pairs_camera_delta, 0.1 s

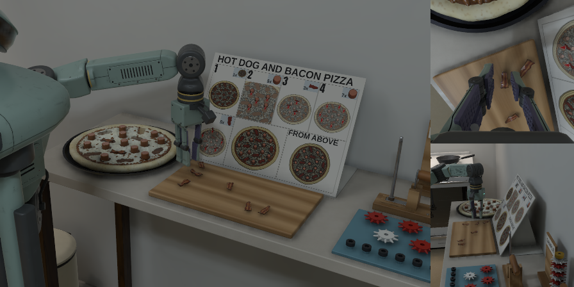R -65 29 1521, -3 91 41, 76 -24 60, 27. Camera 711, 3 -91 -41

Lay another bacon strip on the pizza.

position x=+12 y=+9 z=-4 rotation rx=-0.2 ry=+1.6 rz=+0.4
